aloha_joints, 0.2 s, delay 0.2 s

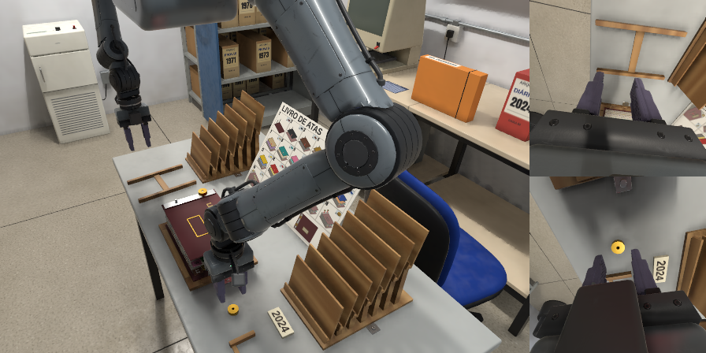R joints 17 51 -124 103 15 -50 11, -20 -261 72, 0 0 -100, 100 -2 0, 40. L joints -49 73 -54 116 14 -28 -19, -60 333 163, 0 -15 -99, 100 0 0, 41. Torso joints 719. Base. Camera -231 -797 773, 40 72 -57, 88 -48 0
[-0.857, 1.281, -0.940, 2.031, 0.244, -0.496, -0.328, 0.44, 0.301, 0.886, -2.164, 1.793, 0.261, -0.867, 0.186, 0.43, 0.719, 0.000, 0.000, 0.000]

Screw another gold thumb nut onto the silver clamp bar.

[-0.857, 1.280, -0.940, 2.031, 0.243, -0.496, -0.328, 0.44, 0.291, 0.867, -2.160, 1.735, 0.254, -0.829, 0.185, 0.43, 0.719, 0.000, 0.000, 0.000]
